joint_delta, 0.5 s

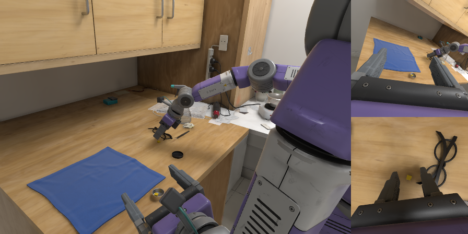R joints 2 85 21 43 122 -32 19, 723 -43 794, 50 14 -86, 26 -96 0, 46. L joints 66 32 -4 122 88 81 22, 365 412 980, 93 -36 -7, -33 -91 26, 94. Torso joints 229. Camera 134 676 1279, 53 -75 -40, -81 -59 4

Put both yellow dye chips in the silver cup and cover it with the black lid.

R425569408395484450757478
